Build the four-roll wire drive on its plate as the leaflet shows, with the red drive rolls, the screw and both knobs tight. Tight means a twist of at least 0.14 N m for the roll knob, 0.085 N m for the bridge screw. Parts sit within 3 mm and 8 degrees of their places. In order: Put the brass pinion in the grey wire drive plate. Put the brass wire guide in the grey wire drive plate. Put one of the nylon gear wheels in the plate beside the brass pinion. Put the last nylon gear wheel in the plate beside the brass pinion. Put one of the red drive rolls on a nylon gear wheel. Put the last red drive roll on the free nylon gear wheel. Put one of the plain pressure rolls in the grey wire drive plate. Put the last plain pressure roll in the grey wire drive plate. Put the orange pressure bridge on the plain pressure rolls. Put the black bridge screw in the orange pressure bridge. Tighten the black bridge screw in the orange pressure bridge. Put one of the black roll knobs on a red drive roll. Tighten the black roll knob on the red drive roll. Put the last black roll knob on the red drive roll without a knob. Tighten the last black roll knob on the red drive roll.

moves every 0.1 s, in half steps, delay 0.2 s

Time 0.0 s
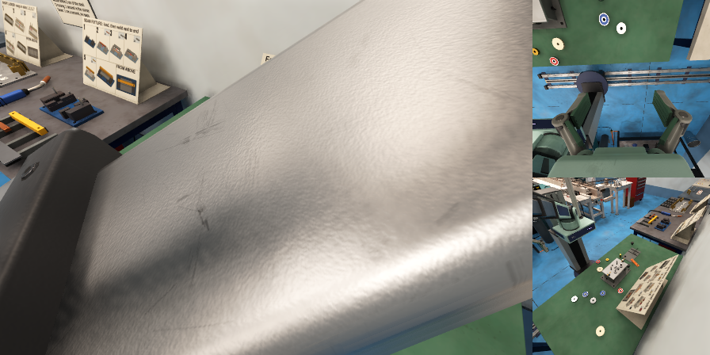C546 R543550271500600500585500448096e522504265

hold
R498500502 B500499500
R492500504 B500496500
R486502508 B500492500
R482502510 B500489500
R482502512500500498500 B500489500
R484500510 B500491500
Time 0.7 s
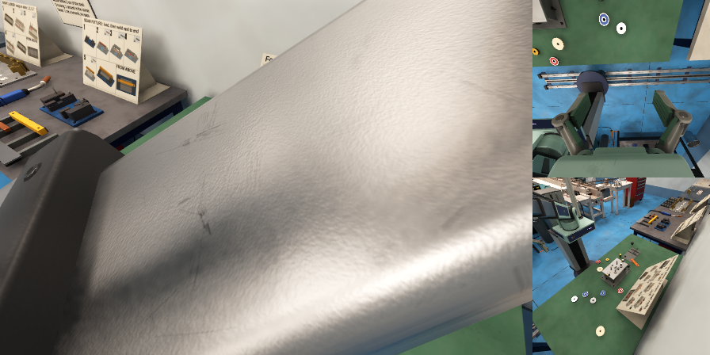C546 R543550271500600500585500448096e522504264

R488500508
hold
hold
hold
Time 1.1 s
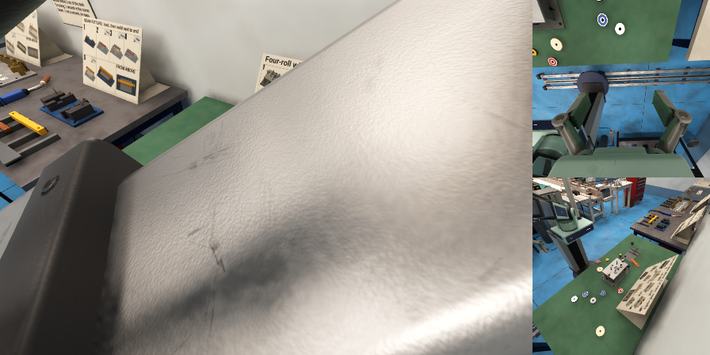C546 R544551271501600500585499448096e522504264

hold
R474516516500500502500
R449534533
R419552552
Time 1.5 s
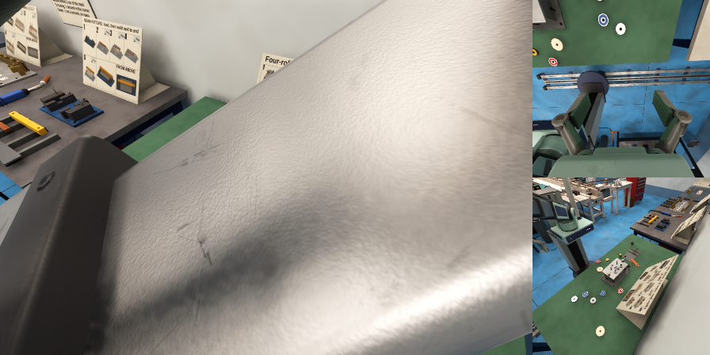C546 R543551271501600500585499448096e521505264

R407560560
R399566566
R397568568
R397568568
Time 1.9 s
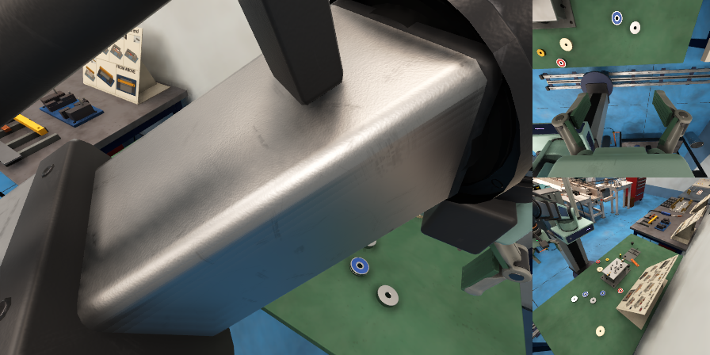C546 R530559280500600500585500448096e511511270

R397566566
R397566566
R397566566
R397568566
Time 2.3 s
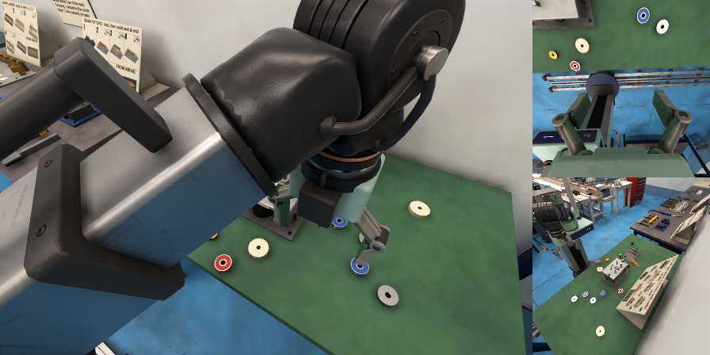C546 R512571292501600499585499448096e494522279

R399566566
R399566566
R399566566
R397566566
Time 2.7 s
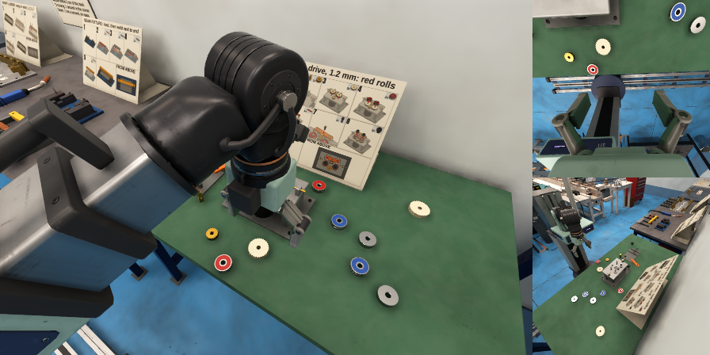C546 R494583304501600499585499448096e478533288

R397566568
R397566566
R399564566
R411556558
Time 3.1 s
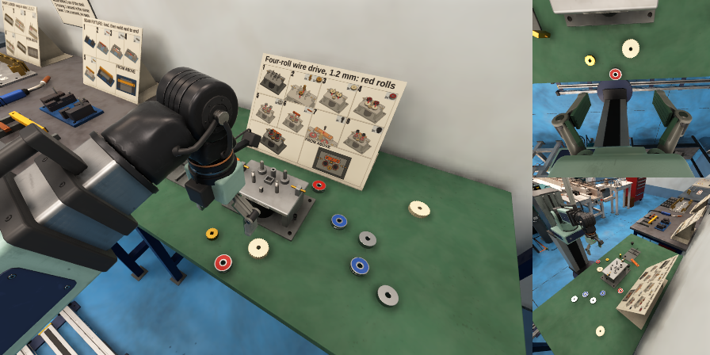C546 R477595316501600499585499448096e462543296

R429546547
R457530529
hold
hold
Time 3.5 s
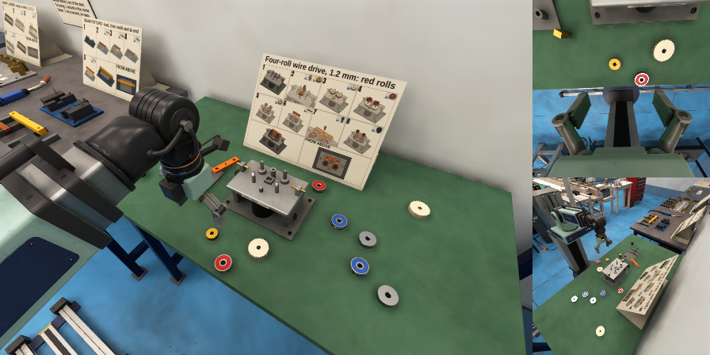C546 R462605325501600499585499448096e449551304

hold
R502524506500500502460
R502552510500500502460
R504582514500500502460
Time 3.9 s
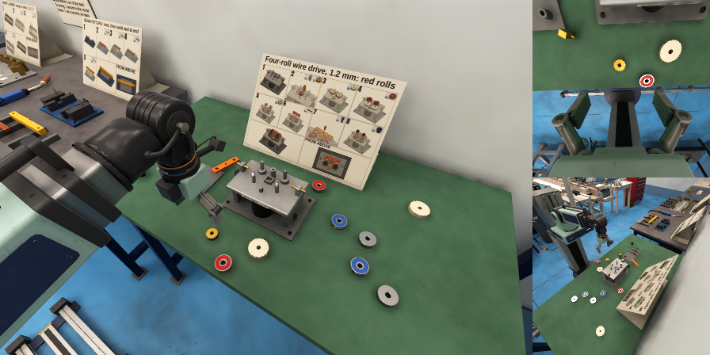C546 R460606326500600500585500448096e447552305

R506594516502500500461
R506588512
R504572510
R502542504500500500500
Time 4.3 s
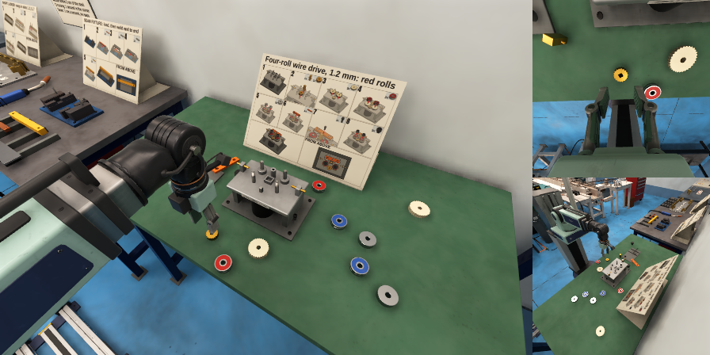C546 R461619328499600500585500448041e448562307

R500520502
hold
hold
hold
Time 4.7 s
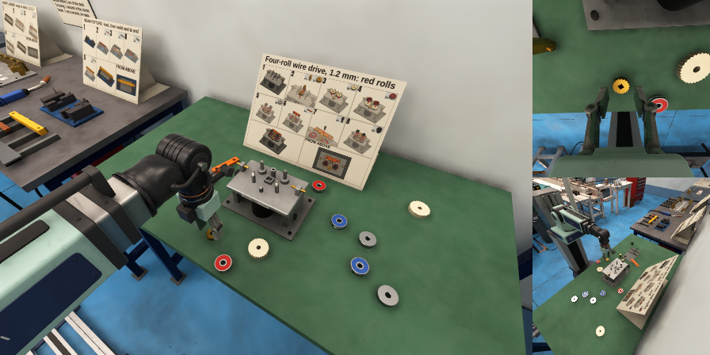C546 R462627329500600500585501448041e449569308

R500510500
R500520500
R500528500
R500528500
R500520500
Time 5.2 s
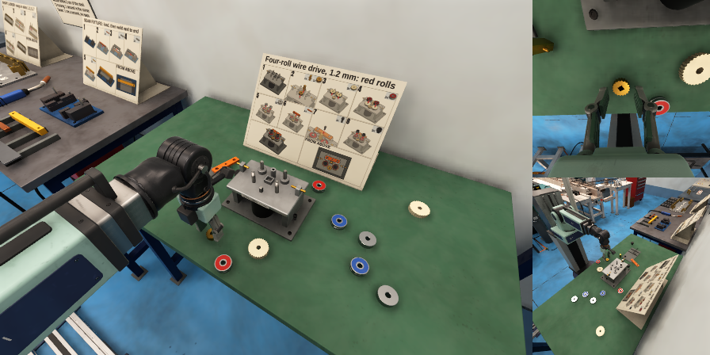C546 R462629329500600500585501448041e449571308

hold
hold
hold
R500500500500500500460
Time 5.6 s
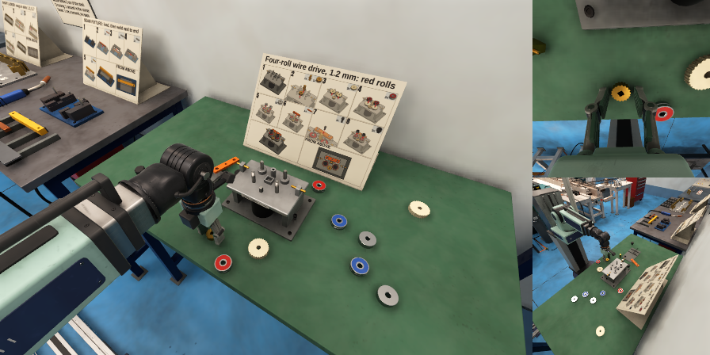C546 R462632329500600500585501448041e449574308

hold
hold
hold
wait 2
R500496500
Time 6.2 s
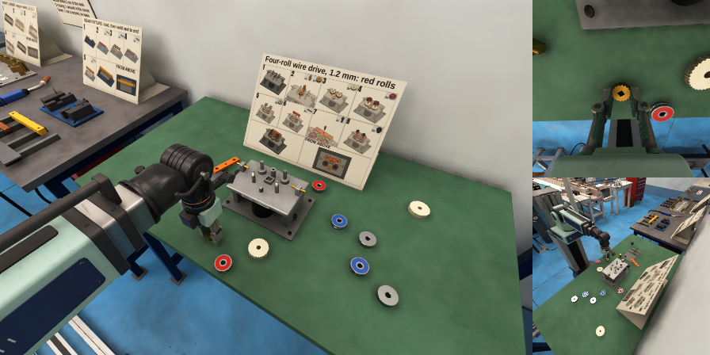C546 R462632329500600500585500448026e449574308

R502472502
R506444504500502500500
R518418512500510500500
R534408521500520500500
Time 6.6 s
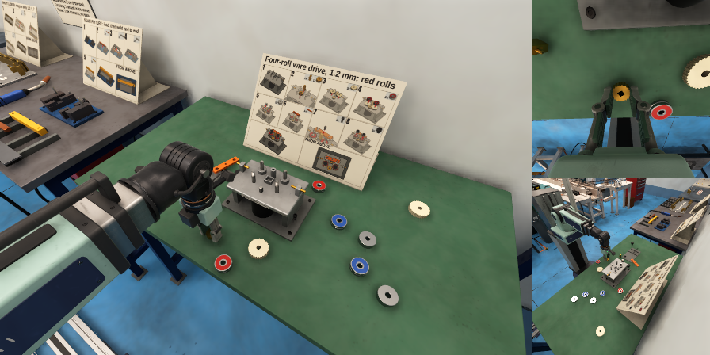C546 R462630330500600500585501448026e449573308

R553408533500530500500
R567416541500536500500
R577428547500540500500
R583442550500540500500
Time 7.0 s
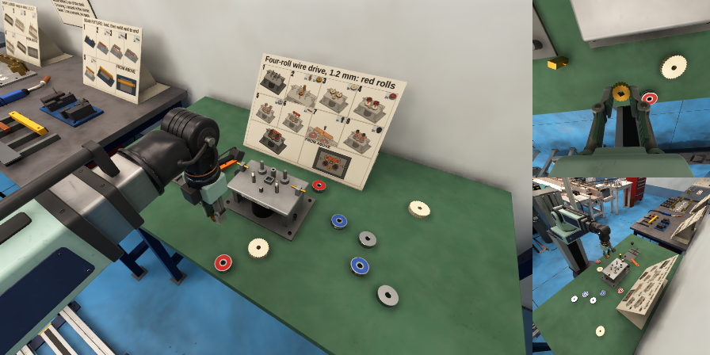C546 R468614333500600501578501438026e453561311

R587462552500540500500
R589480554498540500500
R577498547500534500500
R561510537500526498500
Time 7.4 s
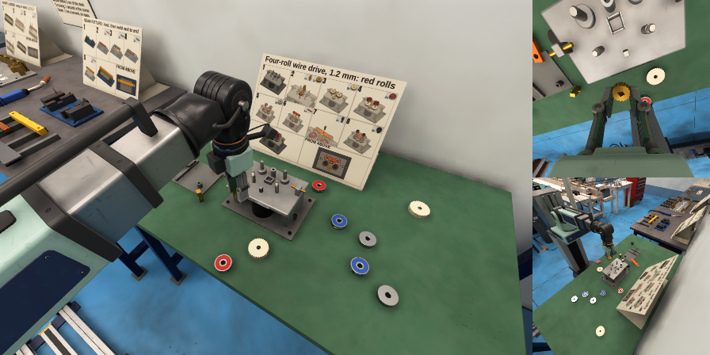C546 R482605342499600501561501421026e466552320

R534512521
R516508510500506498500
R504502502
hold
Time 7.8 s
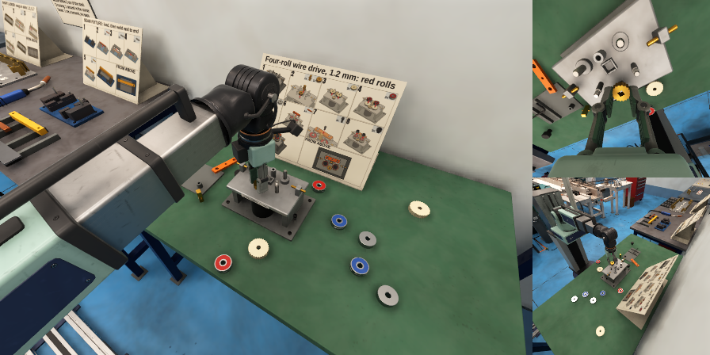C546 R492606348500600500549500413026e477552328

hold
R500504498
R500512498
R500522498
R500530500
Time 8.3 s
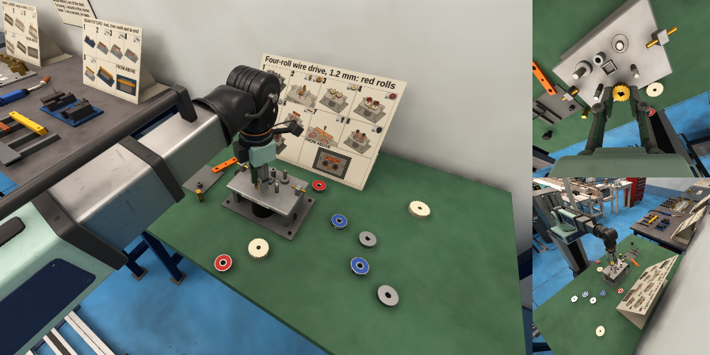C546 R492606348500600500549500413026e477552328

R500524500
hold
hold
hold
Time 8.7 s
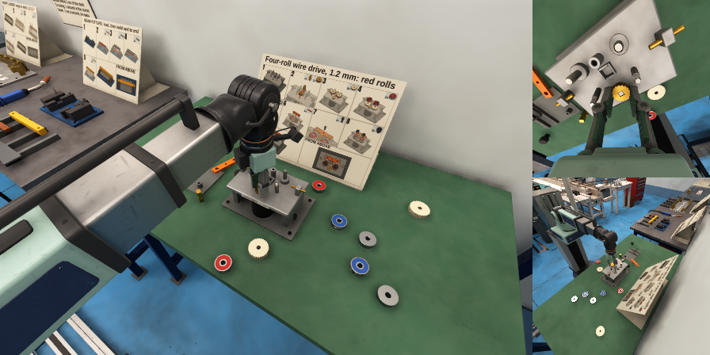C546 R492611348500600500549500413026e477556328

R500500500500500500515
R500500500500500500510
hold
hold
hold
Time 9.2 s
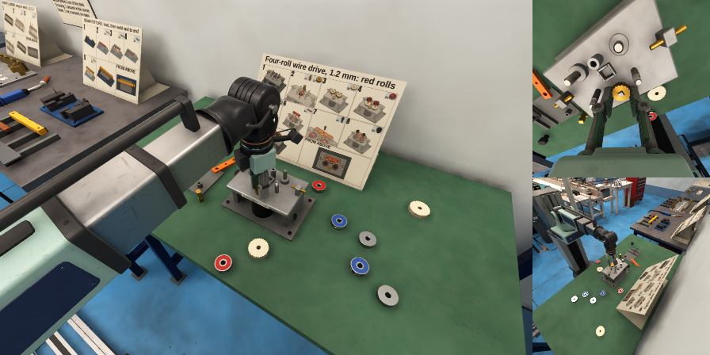C546 R492611348500600500549500413032e477556328

hold
R500478500
R500442500
R492406502
R480390504
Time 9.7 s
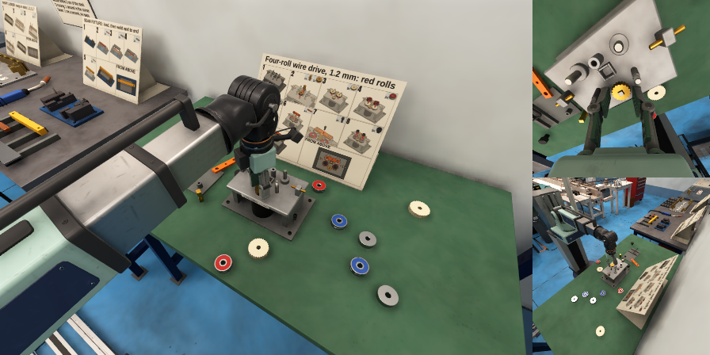C546 R492609348500600500549500413036e477556328

R456404511
R426432517
R402474522
R394514524
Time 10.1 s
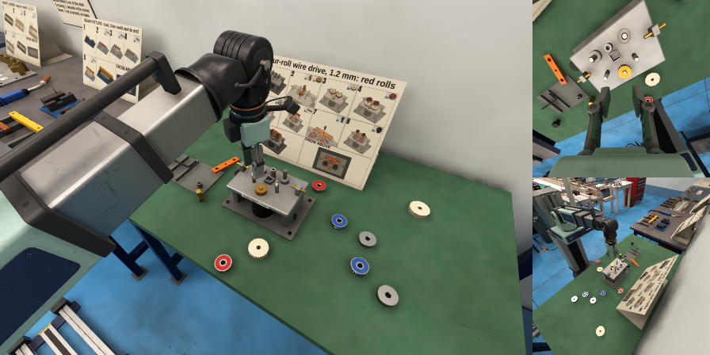C546 R488592349500600500549500413036e475541328

R396548524
R400566524
R404572524
R408574522
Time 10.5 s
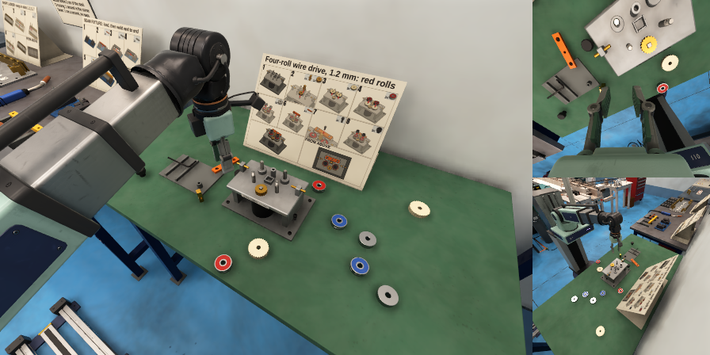C546 R470594353500600500549500413036e460541331

R418574520
R430576515
R450574511
R472570507
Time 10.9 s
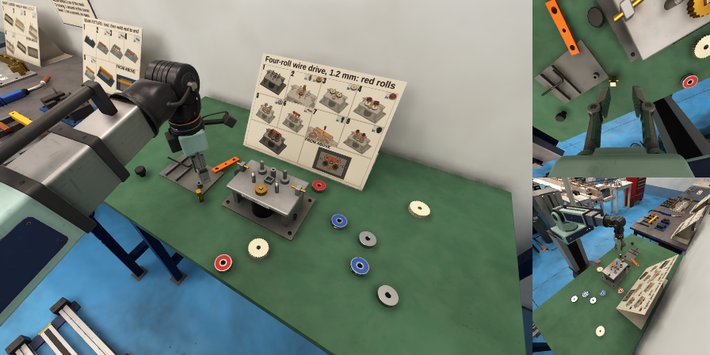C546 R455607357501600500549500413036e446552334

R488552502
R496530500
hold
hold
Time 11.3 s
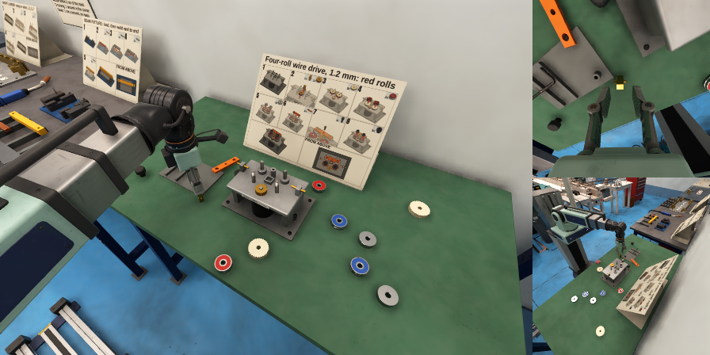C546 R450619358500600500549500413036e441562335

hold
R500512502500502500490
R500524502500506500500
R500534502500508500500
R500532502500508500500
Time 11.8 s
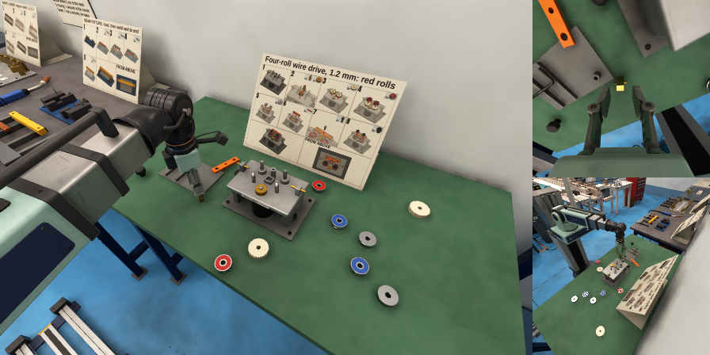C546 R450620358500600500548500413036e440564335

R500522502
hold
hold
hold
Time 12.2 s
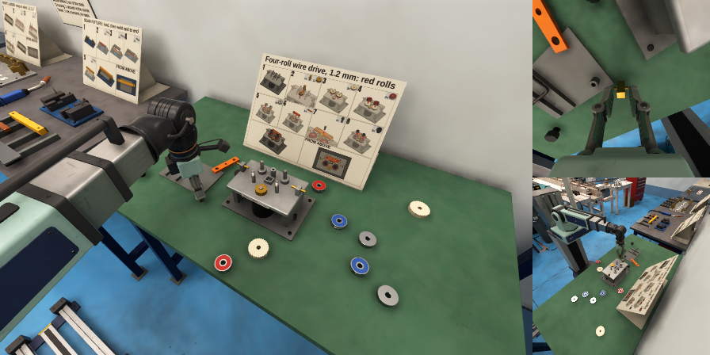C546 R450625359500600500545500411026e440568335

hold
hold
R500500500500500500474
hold
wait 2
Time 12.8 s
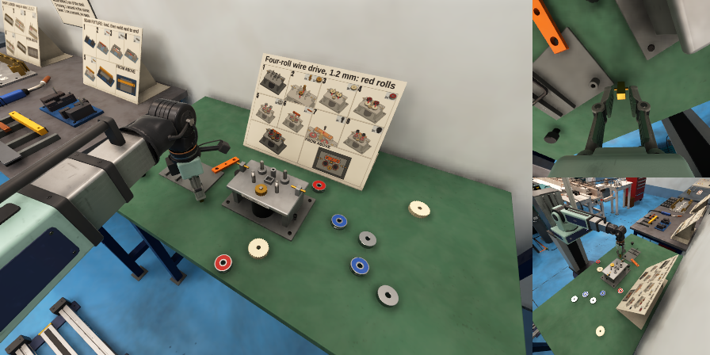C546 R450626359500600500545500410026e440568335

hold
hold
R504486500
R510460500500498502500
R526432500500490502500
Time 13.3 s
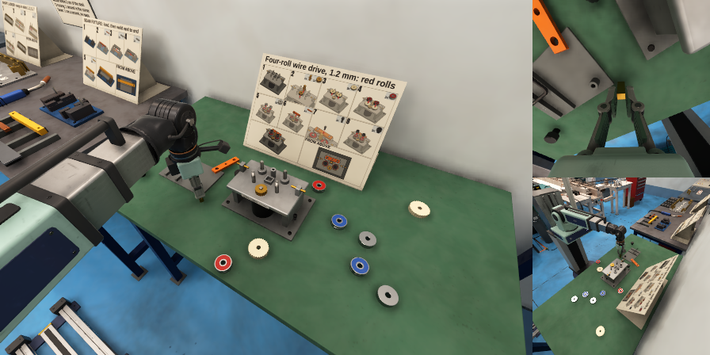C546 R450626359500600500545500410013e440568335

R550416497500482500500
R572410497500474500500
R586414496498470500500
R594416498498468500500
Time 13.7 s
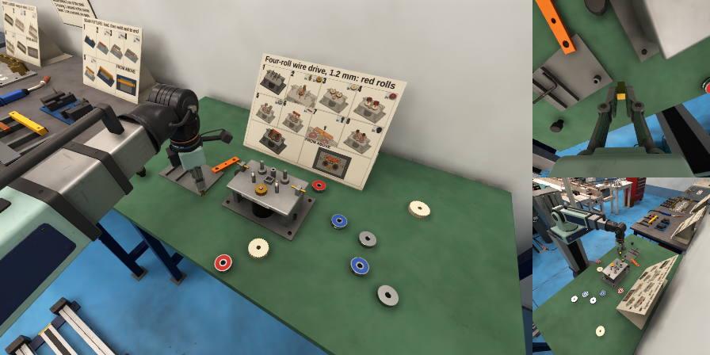C546 R453616358499600500549501413013e444560335

R596420498500466498500
R596422496500466498500
R598426496500466498500
R604440496500466500500
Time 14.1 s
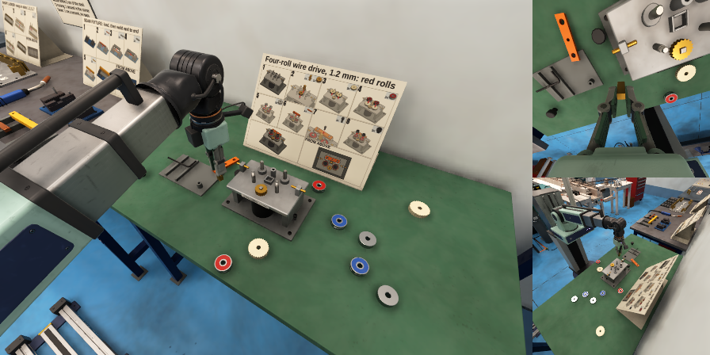C546 R469601358499600500564500423013e458548336

R610460496500466500500
R602492496500470500500
R582528496500476498500
R552556499500486498500
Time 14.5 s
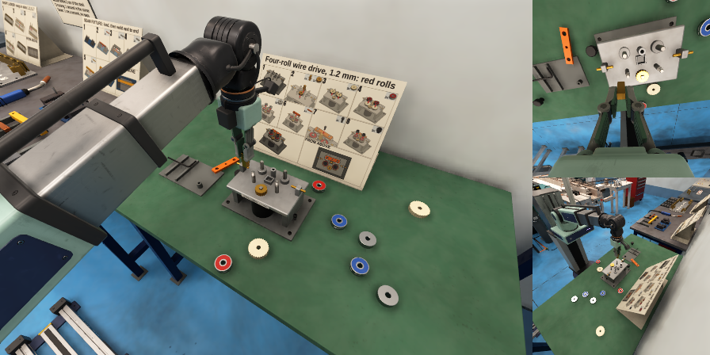C546 R487590357499600500579501438013e474538337

R526566500
R508554500500498500500
hold
hold
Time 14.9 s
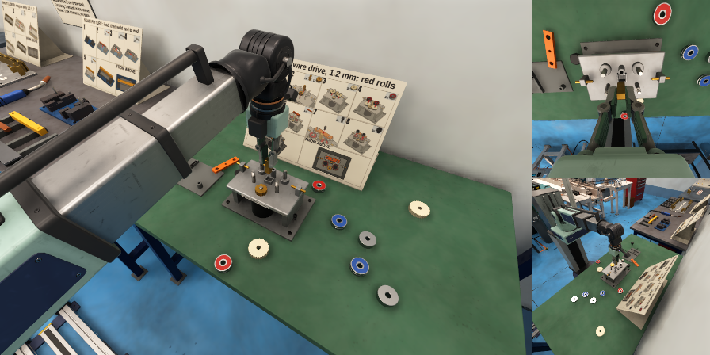C546 R498597357500600500585500447013e483544337

hold
R500500500
hold
R500502500
R500506500
R500514502
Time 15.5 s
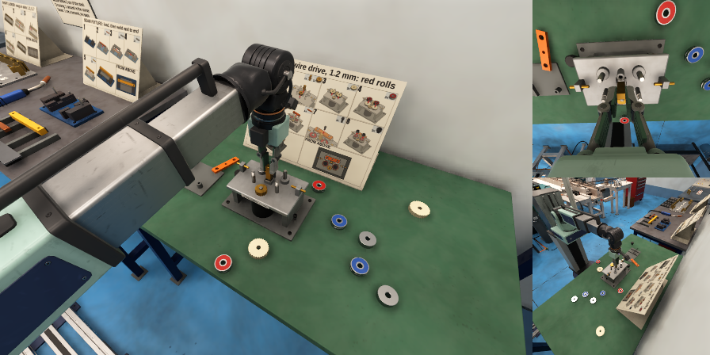C546 R498601356499600500585501448013e484547337

R500520502
R500520500
R500514500
hold
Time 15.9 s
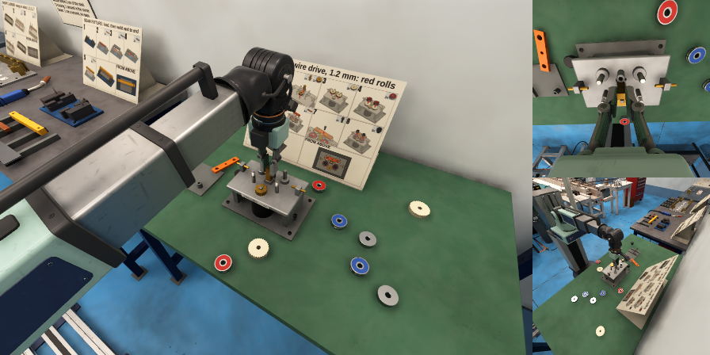C546 R498603357499600500585501448013e484549337

hold
R500502500500500500540
R500502500500500500540
R500502500500500500540
R500502500500500500540
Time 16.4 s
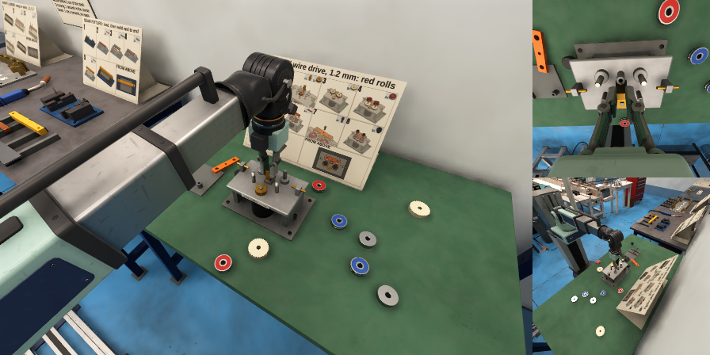C546 R498604357500600500585500448013e483550337

R500500500500500500527
hold
R500498500
R500488500
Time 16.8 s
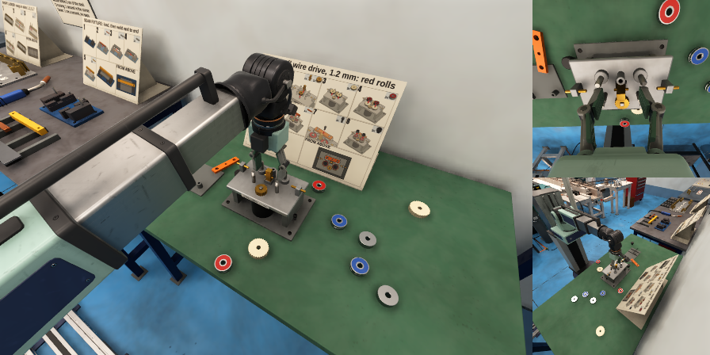C546 R498605357500600500585500448060e483551337

R498476496
R496458480
R491450456
R489472430500500498500
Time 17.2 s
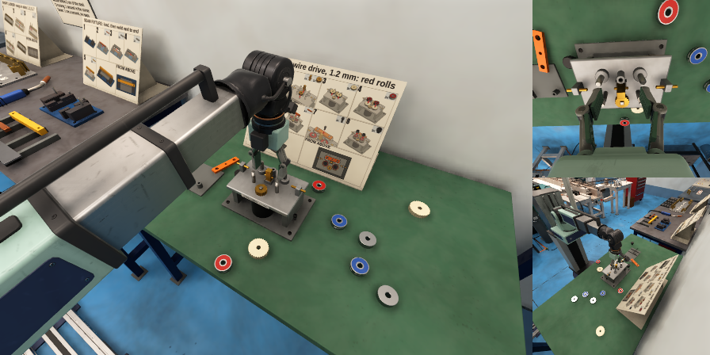C546 R498603356500600500585500448060e483549337

R484510412
R484552408
R484572414
R484582418
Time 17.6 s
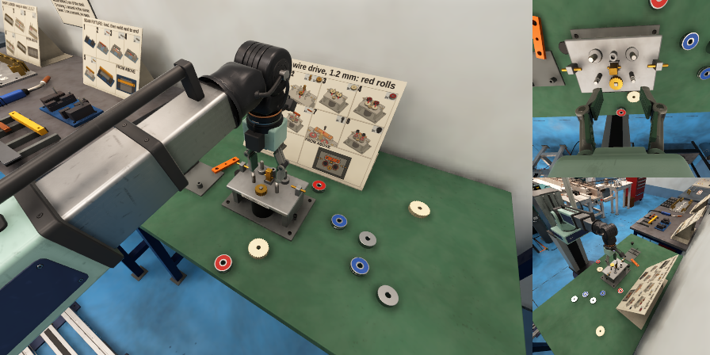C546 R496598346500600500585500448060e481545327

R485584424
R487584426
R489580430
R491570444
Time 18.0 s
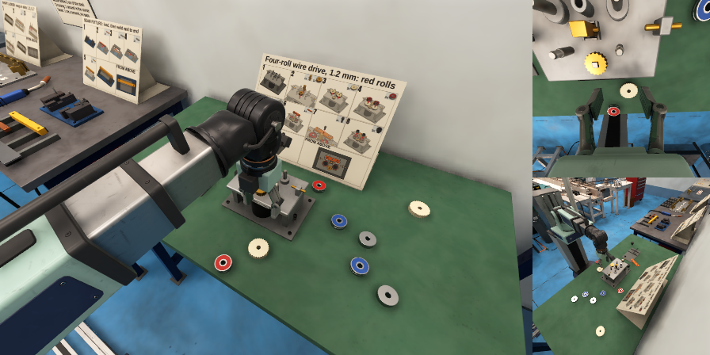C546 R494611332500600500585500448060e477557313

R491558458
R496536478
R498518490
hold
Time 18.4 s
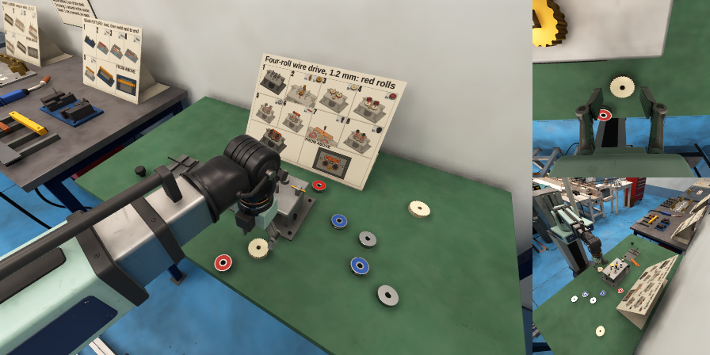C546 R492624321500600500585500448060e474567303

hold
hold
R500510500
R498518500
R498526500
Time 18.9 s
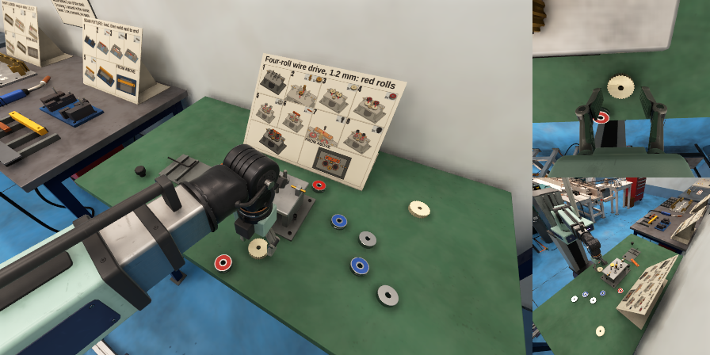C546 R491627320500600500585500448060e474569302

R498526500
R500518500
hold
R500502500
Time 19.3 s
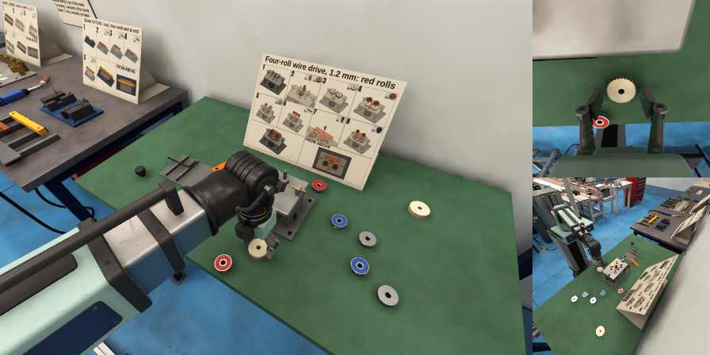C546 R491630320500600500585500448060e473572302

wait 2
R500500500500500500460
R500500500500500500460
R500500500500500500460
R500500500500500500460
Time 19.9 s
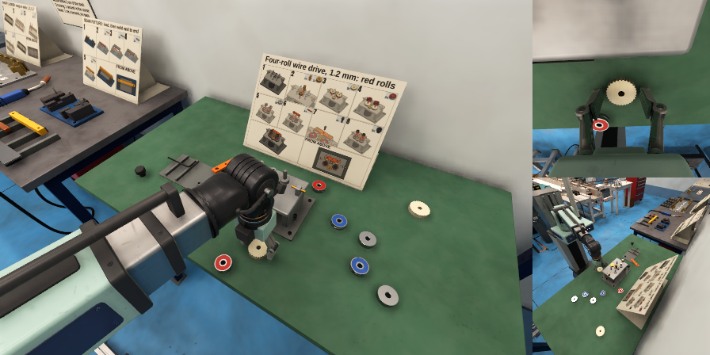C546 R491631320500600500585500448060e473573302

R500500500500500500490
R500500500500500500490
R500484502500500500490
R500456504
R498424516500498502500
